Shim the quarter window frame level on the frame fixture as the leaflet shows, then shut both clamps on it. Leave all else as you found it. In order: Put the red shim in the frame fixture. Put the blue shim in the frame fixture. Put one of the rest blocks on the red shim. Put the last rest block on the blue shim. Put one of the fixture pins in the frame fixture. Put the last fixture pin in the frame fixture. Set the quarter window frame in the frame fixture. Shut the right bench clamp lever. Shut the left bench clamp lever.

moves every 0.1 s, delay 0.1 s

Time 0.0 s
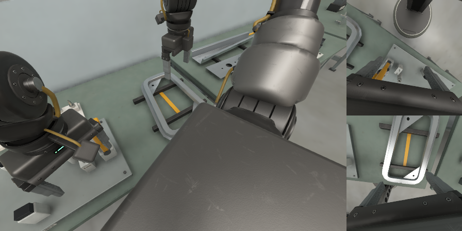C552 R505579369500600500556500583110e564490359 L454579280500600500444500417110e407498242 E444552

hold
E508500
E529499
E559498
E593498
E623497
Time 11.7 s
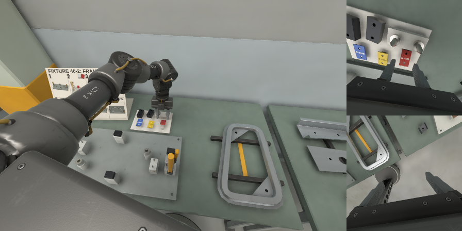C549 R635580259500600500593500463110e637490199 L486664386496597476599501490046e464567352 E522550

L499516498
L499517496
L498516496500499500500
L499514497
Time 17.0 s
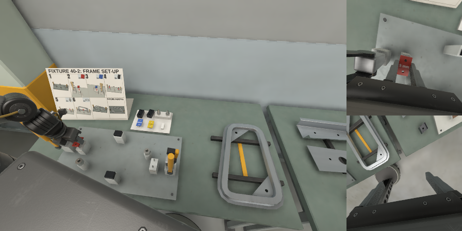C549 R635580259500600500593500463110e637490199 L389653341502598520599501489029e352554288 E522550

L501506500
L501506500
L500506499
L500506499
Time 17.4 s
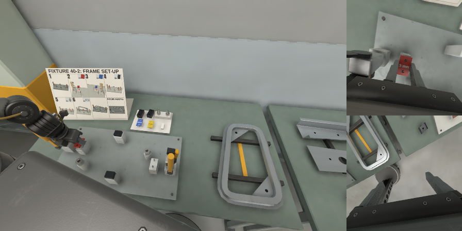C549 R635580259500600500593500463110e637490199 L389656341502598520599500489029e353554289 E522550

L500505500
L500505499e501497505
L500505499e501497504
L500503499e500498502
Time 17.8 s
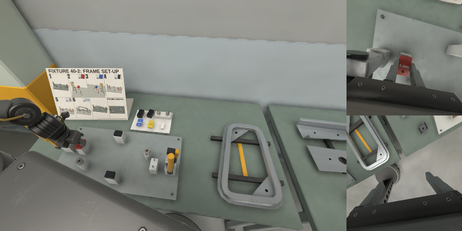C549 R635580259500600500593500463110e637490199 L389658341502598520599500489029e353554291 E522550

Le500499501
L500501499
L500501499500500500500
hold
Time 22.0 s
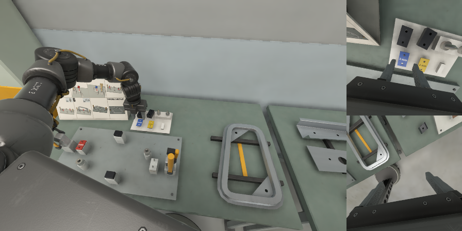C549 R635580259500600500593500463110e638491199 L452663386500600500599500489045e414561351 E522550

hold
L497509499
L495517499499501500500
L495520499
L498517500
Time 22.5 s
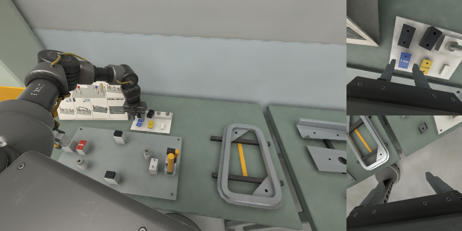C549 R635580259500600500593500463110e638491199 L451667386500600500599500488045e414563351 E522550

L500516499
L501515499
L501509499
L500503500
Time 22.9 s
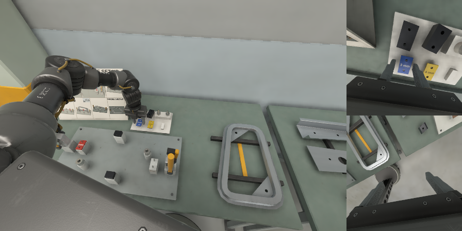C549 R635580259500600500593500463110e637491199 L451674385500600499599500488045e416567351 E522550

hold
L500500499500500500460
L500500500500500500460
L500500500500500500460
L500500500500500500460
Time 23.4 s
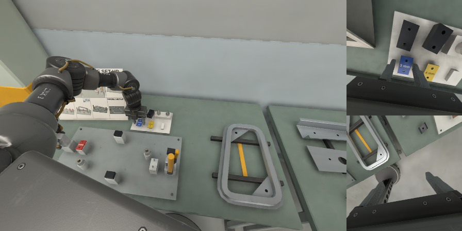C549 R635580259500600500593500463110e638491199 L451674385500600499599500488041e416568351 E522550

hold
hold
L500498500
L499488500
L499477500
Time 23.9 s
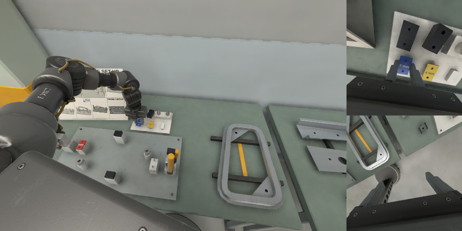C549 R635580259500600500593500463110e638491199 L451673385500600499599500488029e416568351 E522550

L500464500
L502456497e490470501
L504453491
L507457483
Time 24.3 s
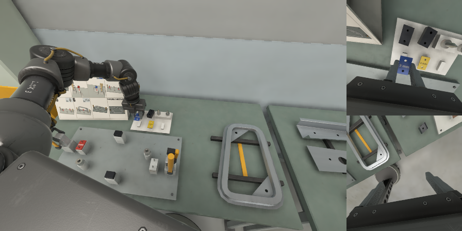C549 R635580259500600500593500463110e638491199 L451661385500600500599500488029e412559351 E522550

L511469470
L516483457
L519493450
L521497449
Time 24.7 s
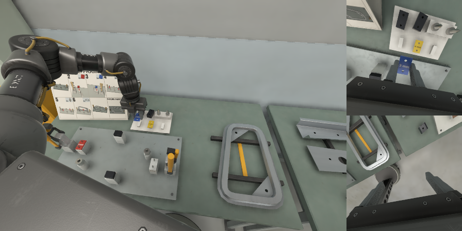C549 R635580259500600500593500463110e637490199 L457647371500600500599500488029e407552349 E522550

L523499449
L523501449
L521502449e518502507
L520501449e524497509
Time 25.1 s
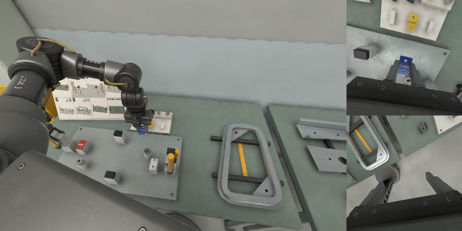C549 R635580259500600500593500463110e637490199 L466647351500600500599500488029e410553350 E522550

L521500449e534494511
L522499450500500500500e542497511
L521500454
L518501458e545503507
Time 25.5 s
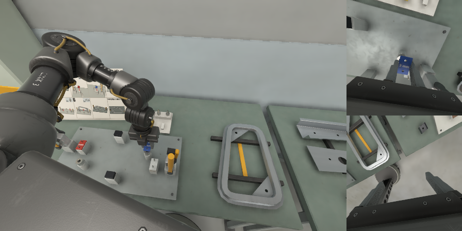C549 R635580259500600500593500463110e638491199 L474647330500600500599500488029e423552355 E522550

L513505467e543499504
L508510477
L503514487
L499515494
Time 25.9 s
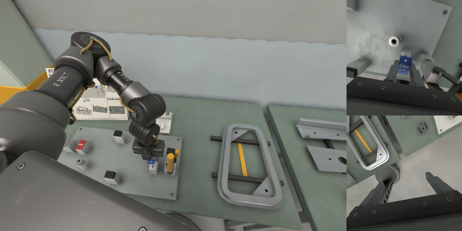C549 R635580259500600500593500463110e637490199 L479650318500600500599500488029e440553357 E522550

L498511499
hold
hold
hold
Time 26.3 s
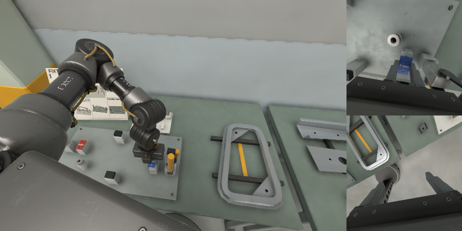C549 R635580259500600500593500463110e638490199 L479653317500600500599500488029e440558356 E522550

hold
hold
L501500501500499500500
L502501501
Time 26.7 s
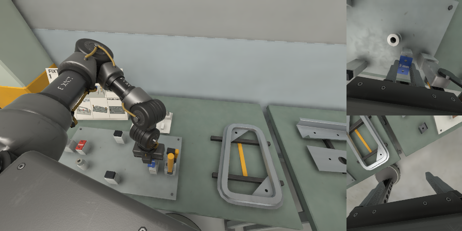C549 R635580259500600500593500463110e637490199 L479653317500600500599500488029e440558356 E522550

L502502501500499500500
L502504500
L501505500
L500505500
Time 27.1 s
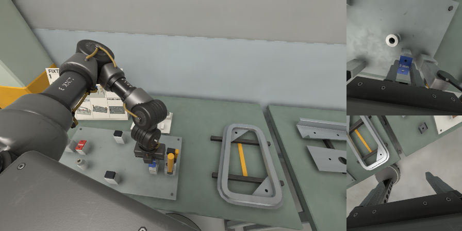C549 R635580259500600500593500463110e637490199 L480654318500600500599500489029e441559356 E522550

L500505500
L500506500
L500506499
L500505500
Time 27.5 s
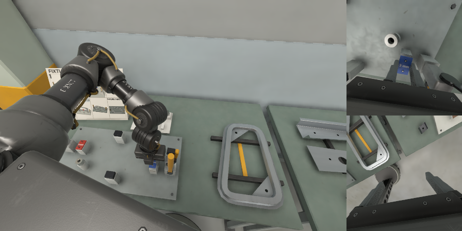C549 R635580259500600500593500463110e637491199 L480657318500600500599500489029e441561356 E522550

L500505500
L500505500
hold
L500501500
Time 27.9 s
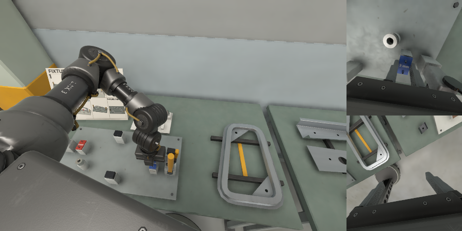C549 R635580259500600500593500463110e637490199 L480659318500600500599500489029e440563356 E522550

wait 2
L500500500500500499514
L500500500500500499511
hold
L500500500
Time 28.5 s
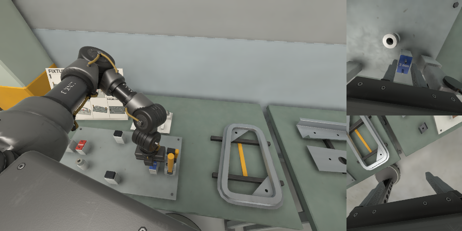C549 R635580259500600500593500463110e637490199 L480659318501600500599499489041e440563356 E522550

L500494500
L500482500
L498472508
L494469521
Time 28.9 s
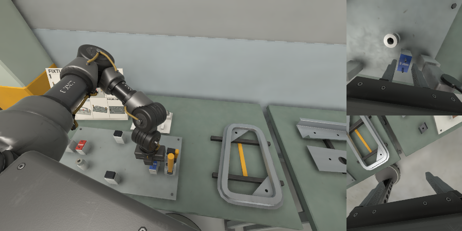C549 R635580259500600500593500463110e637490199 L480656318501600500599499489040e440561356 E522550

L489475536500501501500e467468500
L484487547500502501500e460478496
L481496553500502500500e457488493
L480500552500502500500e461495492
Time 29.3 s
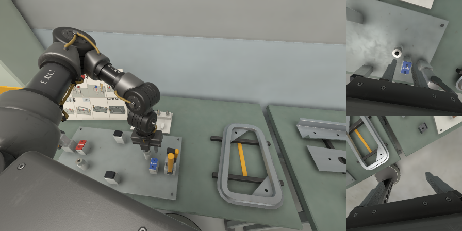C549 R635580259500600500593500463110e637491199 L476646331500600500599500488040e428549356 E522550

L482501551e470496493
L484501551500502500500e478496495
Re501499501 L483502553e485497495
L483502553501502500500e492497497
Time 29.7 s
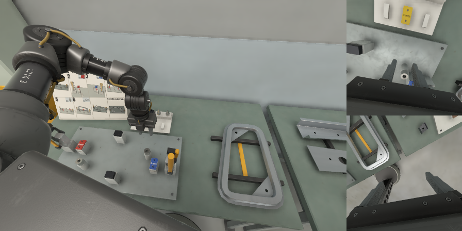C549 R635580259500600500593500463110e638491199 L468647352500600500599500485040e415548352 E522550

L481503553
L479500554501502500500
L479499553
L481498553500502500500
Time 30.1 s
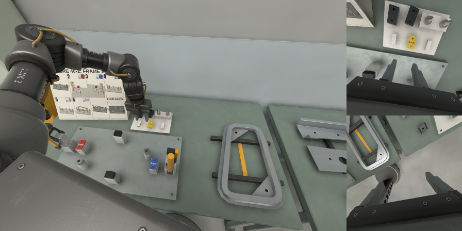C549 R635580259500600500593500463110e637490199 L460647373500600500599500483040e413547351 E522550

L484501551
L486505548501502500500
L489510539
L491515527
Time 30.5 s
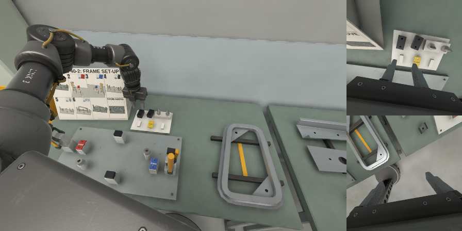C549 R635580259500600500593500463110e637490199 L453647394501600499598499480040e418548353 E522550

L495520514
L497523506
L499523503
L499522501
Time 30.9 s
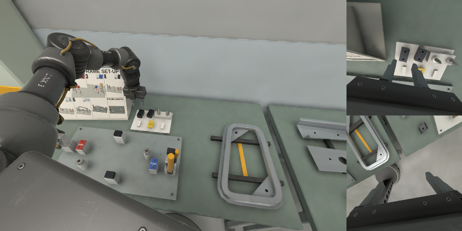C549 R635580259500600500593500463110e637490199 L451655402501600500598499480040e425554355 E522550

L500517500
hold
hold
hold
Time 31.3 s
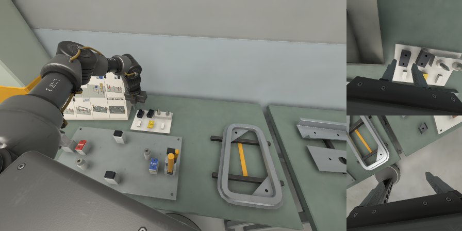C549 R635580259500600500593500463110e637490199 L450662402500600500598500480040e427559355 E522550

hold
L501509500500501501500
L501518501
L501521501
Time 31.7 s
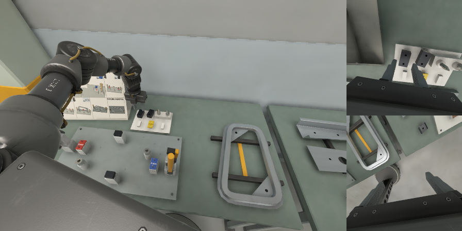C549 R635580259500600500593500463110e637490199 L451662402500600500598500479040e428560355 E522550

L500518502
L500516501
L500515500
L500509499
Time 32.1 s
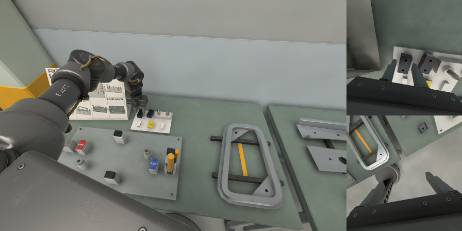C549 R635580259500600500593500463110e637490199 L451670403500600500598500479040e432566354 E522550

hold
L500500500
hold
L500500500500500500460
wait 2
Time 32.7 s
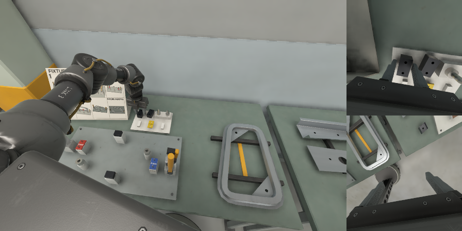C549 R635580259500600500593500463110e637490199 L451673403500600500598500479040e433568354 E522550

hold
hold
hold
L500498500
L500487500
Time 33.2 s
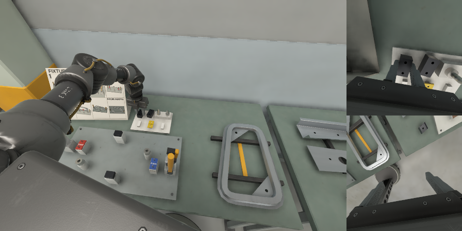C549 R635580259500600500593500463110e637490199 L451673403500600500598500479030e433568354 E522550

L500473500
L500459501
L499451498
L496449494
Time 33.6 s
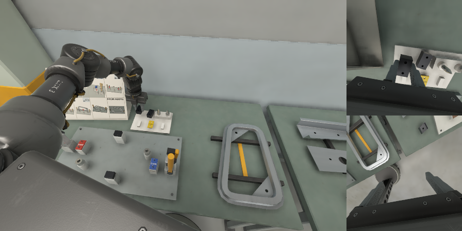C549 R635580259500600500593500463110e637490199 L451661403500600500598500479030e429561355 E522550

L491452489
L479465478499499500500
L467480468499498500500
L460493462500498499500
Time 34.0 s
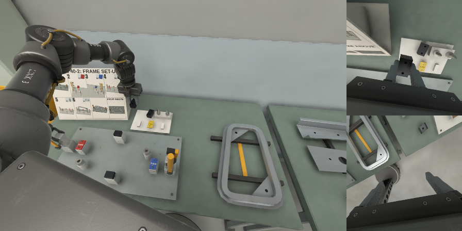C549 R635580259500600500593500463110e637490199 L445645397499600500598501480030e416548353 E522550

L458498460500498499500
L458500459499498500500e449497473
L460499460499498500500e453496471
L460499459e453498467
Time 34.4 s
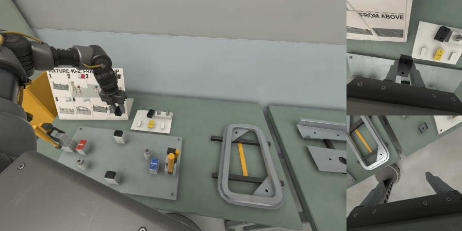C549 R635580259500600500593500463110e638490199 L429644380500600500598500482030e395546343 E522550

L460498459500498500500
L458498459
L456499459499498500500
L457500459499498500500
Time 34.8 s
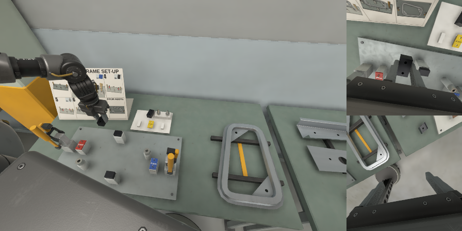C549 R635580259500600500593500463110e637490199 L412644364500600501599500485030e375546328 E522550

L460499460
L463499461500499500500
L465501462500498500500
L473505470
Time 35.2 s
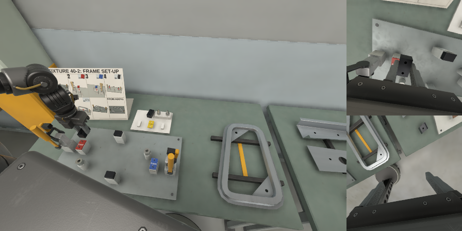C549 R635580259500600500593500463110e637490199 L395644347500600500599500487030e360551308 E522550

L482510479
L491513491
L497514497
L500509500
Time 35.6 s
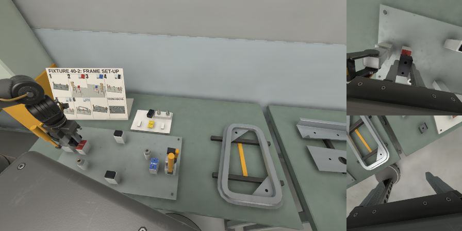C549 R635580259500600500593500463110e638490199 L389648340500600500599500488030e355554297 E522550

hold
hold
hold
hold
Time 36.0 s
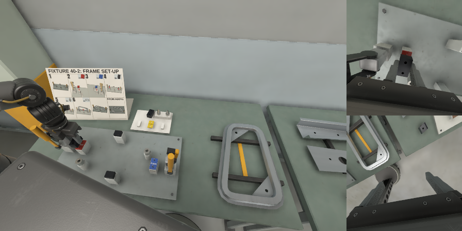C549 R635580259500600500593500463110e638490199 L389650340500600500599500488030e356553297 E522550

hold
L501499501
hold
hold
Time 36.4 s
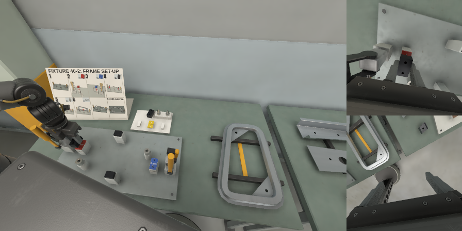C549 R635580259500600500593500463110e637490199 L389650340500600500599500488030e356553297 E522550

hold
L501499500
L502501502501500501500
L503503502
L502505501
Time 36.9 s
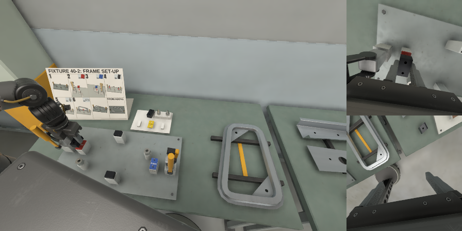C549 R635580259500600500593500463110e638490199 L389651341500600501599501488030e356553298 E522550

L501505500
L500505499
L500504499
L500505500
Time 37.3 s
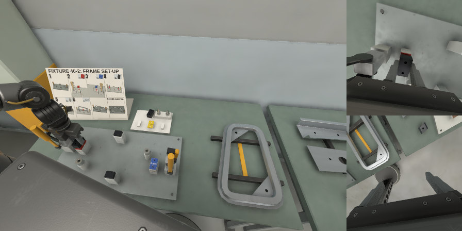C549 R635580259500600500593500463110e637490199 L389653341499600501599501488030e357553300 E522550

L500505500
L501505500
L501503500
hold
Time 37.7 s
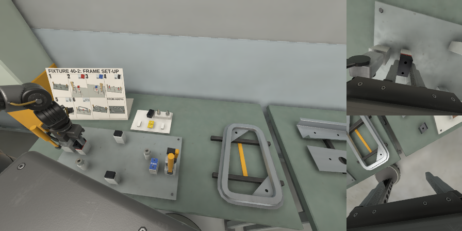C549 R635580259500600500593500463110e637490199 L390656341499600501599501488030e357553301 E522550

hold
L500500500500499500515
L500500500500499500511
hold
hold
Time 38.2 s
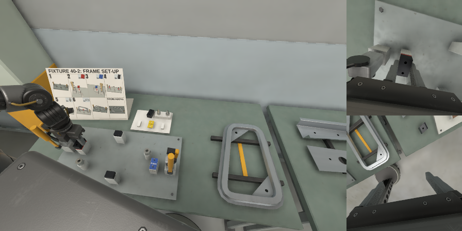C549 R635580259500600500593500463110e637490199 L389656341499600501599501489032e357553301 E522550

L500498500
L500488501500498500500
L502478503500495500500
L512476510500490500500
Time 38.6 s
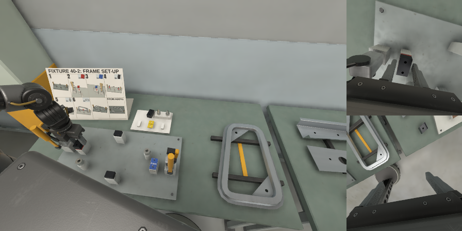C549 R635580259500600500593500463110e638490199 L390654341499600501599501490041e357553300 E522550

L523482518500486500504
L534490526500483500500
L539497529499481500507
L540501530499481500500
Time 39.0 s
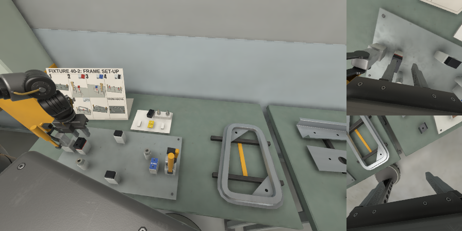C549 R635580259500600500593500463110e638490199 L397646348499600501600500508041e360551308 E522550

L538501529500481500510
L537499530501481500500
L537498531501481500511
L538498531500481499500
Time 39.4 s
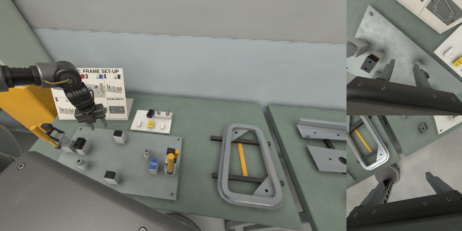C549 R635580259500600500593500463110e637490199 L413647360499600501594501534051e373550325 E522550

L539499531500481499503
L539499531500481500500
L539499530500480500500
L538499530500481500500
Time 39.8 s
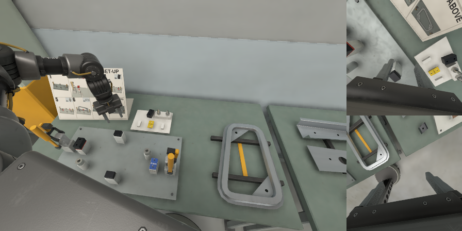C549 R635580259500600500593500463110e637490199 L429646373499600500581500558056e387550338 E522550

L538500531500481500505
L538500531500481500500e545502523
L540500532501481500503e547502520
L541500532501481500500e549505517
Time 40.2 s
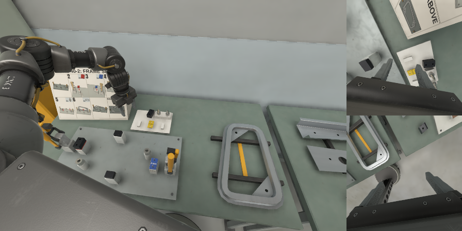C549 R635580259500600500593500463110e637490199 L444646385500600499562501578061e405551348 E522550

L540500531501481500500e551508516
L534504527500482500500e548508510
L528509522500484499500
L519515514501490500500
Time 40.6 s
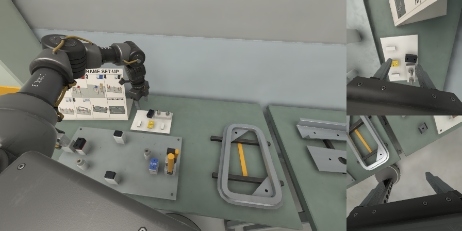C549 R635580259500600500593500463110e637491199 L460647398500600499539501592064e425554355 E522550

L513518509501495500505
L506522505
L502524503
L501524501501500500497
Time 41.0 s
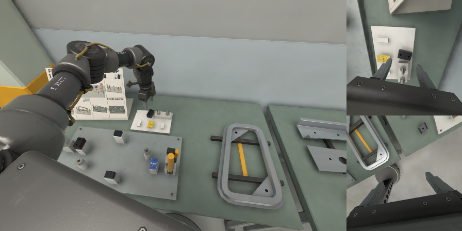C549 R635580259500600500593500463110e637490199 L466654403500600500530500596069e436559356 E522550

L500520501
L499512501
L499504501
hold
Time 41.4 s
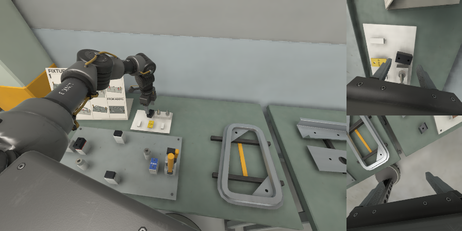C549 R635580259500600500593500463110e637490199 L466662403500600500529500596066e439565355 E522550

hold
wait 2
L500508499499501500500
L499516498
L499520497499501500500
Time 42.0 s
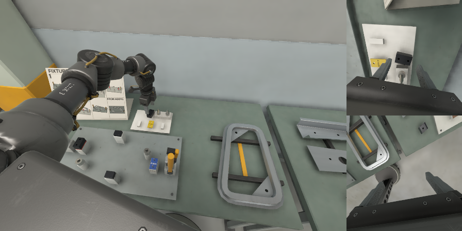C549 R635580259500600500593500463110e637490199 L466663403500600500530500595066e440566355 E522550

L499518499
L500516499
L499513500
L499508499
